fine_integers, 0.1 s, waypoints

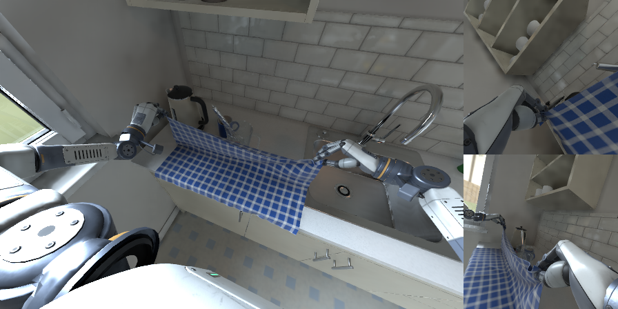R 484 -120 1125, 0 69 -72, 56 60 57, 0, tips 14 41 125, 22 50 126, 4 48 126, -12 47 122, -27 49 109. L 479 474 1137, 81 18 -56, -57 -3 -82, 0, tips 15 -47 124, 28 -50 126, 3 -48 126, -13 -47 122, -28 -49 109. Head 22 52. Camera 110 28 1525, 57 23 -79, 38 -93 0
48412,-12012,112493,-8056,-26051,-10461,0,1431,4146,12478,2159,5009,12559,416,4802,12577,-1249,4717,12167,-2707,4935,10949,47912,47447,113668,-16959,14897,-7006,0,1476,-4681,12439,2816,-5045,12574,313,-4847,12599,-1257,-4665,12188,-2787,-4943,10942,3858,9093

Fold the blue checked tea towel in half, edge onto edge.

45070,-12070,108702,-7205,-26726,-10540,3,1858,6920,11167,1966,3435,11928,486,3986,12130,-1247,4762,12164,-2791,5009,10945,44411,47419,109473,-17495,15698,-6246,0,1809,-7073,11366,1884,-3464,11839,464,-4013,12149,-1250,-4751,12176,-2784,-4940,10942,3856,9094
